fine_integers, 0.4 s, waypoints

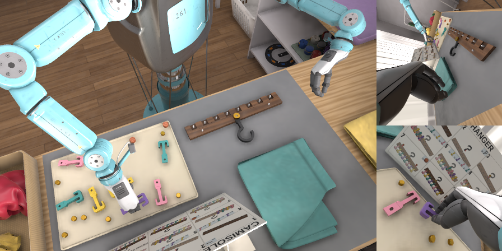R 373 -573 58, 0 -1 -100, 93 -38 0, 0, tips 15 38 124, 16 56 125, 6 45 63. L 635 97 147, 44 -25 -86, 34 94 -10, 10, tips 15 -34 124, 21 -59 125, 4 -59 125. Base. Camera 651 -587 880, -34 35 -87, 77 63 -5
37336,-57297,5808,26027,17535,-111,0,1531,3756,12356,1645,5625,12492,633,4498,6282,63454,9702,14665,4192,26020,-2568,999,1491,-3422,12446,2112,-5912,12512,395,-5931,12530,0,0,0

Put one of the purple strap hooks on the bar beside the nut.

37524,-41998,8934,21443,22811,98,0,1872,5840,11469,2001,3559,11542,630,4496,6265,63453,9703,14666,4193,26020,-2565,1046,1468,-3407,12415,2117,-5934,12519,399,-5905,12498,2,0,0
